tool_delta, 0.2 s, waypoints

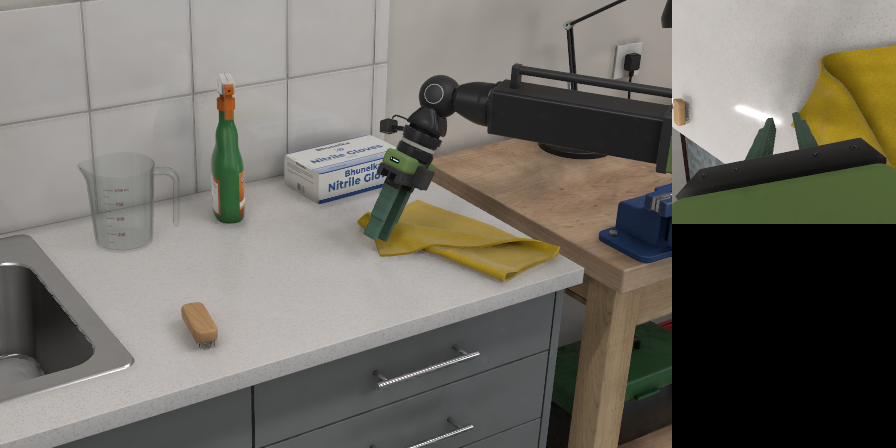R 88 825 1758, -39 89 -24, 49 43 76, 31. Camera 1777, 1 42 91, 100 -2 0

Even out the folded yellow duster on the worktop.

R490506510485493492500
